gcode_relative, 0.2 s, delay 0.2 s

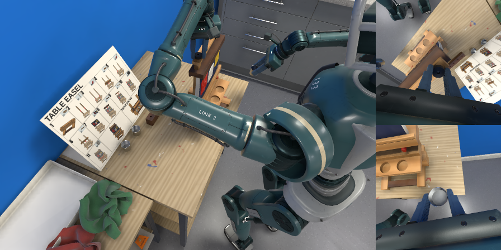R 456 -144 172, 43 38 -82, 66 -75 0, 37. L 451 182 399, 0 2 -100, 44 90 2, 24. Base. Camera -62 572 921, 47 -33 -82, -55 -83 1

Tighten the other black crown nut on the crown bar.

T1 G91 G1 X0.0 Y0.0 Z0.0 A0.0 B0.0 C0.0 S30.7
T2 G91 G1 X0.0 Y0.0 Z0.0 A0.0 B0.0 C0.0 S38.6
